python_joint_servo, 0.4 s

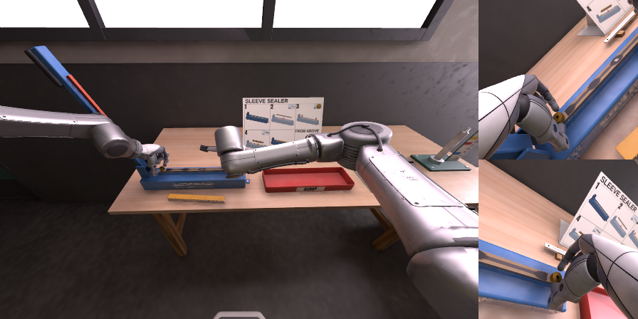R joints 82 31 -83 110 47 -94 111, 635 21 90, 0 0 -100, 97 -24 0, 13, tips 16 30 122, 18 72 123, 7 47 80, -11 43 71. L joints 100 79 -118 101 -97 27 -144, 626 324 91, 0 0 -100, -97 24 0, 13, tips 16 -30 122, 18 -72 124, 7 -47 80, -11 -44 71. Torso joints 704. Base. Head 0 40. Camera 141 2 552, 76 0 -65, 0 -100 0
right.servo_j([1.424, 0.542, -1.447, 1.921, 0.825, -1.633, 1.937])
right.gripper.move(0.013)
right.move_thumb(0.016, 0.030, 0.122)
right.move_index(0.018, 0.072, 0.123)
right.move_middle(0.007, 0.047, 0.080)
right.move_ring(-0.011, 0.043, 0.071)
left.servo_j([1.746, 1.383, -2.051, 1.766, -1.701, 0.471, -2.511])
left.gripper.move(0.013)
left.move_thumb(0.016, -0.030, 0.122)
left.move_index(0.018, -0.072, 0.124)
left.move_middle(0.007, -0.047, 0.080)
left.move_ring(-0.011, -0.044, 0.071)
torso.move(0.704)
base.move(0.000, 0.000, 0.000)
head.move(-0.001, 0.698)

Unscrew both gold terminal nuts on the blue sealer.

right.servo_j([1.423, 0.553, -1.448, 1.928, 0.817, -1.605, 1.901])
right.gripper.move(0.005)
right.move_thumb(0.018, 0.037, 0.123)
right.move_index(0.018, 0.066, 0.123)
right.move_middle(0.007, 0.048, 0.080)
left.servo_j([1.752, 1.379, -2.049, 1.776, -1.751, 0.495, -2.425])
left.gripper.move(0.005)
left.move_thumb(0.017, -0.036, 0.122)
left.move_index(0.019, -0.066, 0.124)
